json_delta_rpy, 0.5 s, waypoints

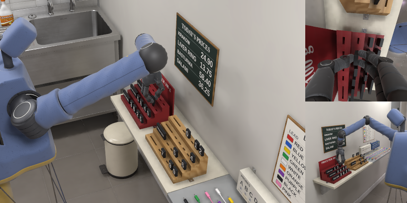R 765 -3 139, 7 0 -100, -100 5 -7, 7, tips 0 -15 175, 15 14 178, -15 14 178. Base. Camera -111 -1680 1449, 38 72 -58, 89 -46 1

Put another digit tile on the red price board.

{"arm": {"position": {"x": 0.2, "y": 0.2, "z": -9.3}, "grip": 0.00, "thumb": {"thumb_x": 0.0, "thumb_y": 10.9, "thumb_z": -4.8}, "index": {"index_x": 0.0, "index_y": -9.6, "index_z": -3.4}, "middle": {"middle_x": 0.0, "middle_y": -11.0, "middle_z": -4.4}}, "base": {"forward": -0.3, "left": 0.5, "turn_left": 0.0}}
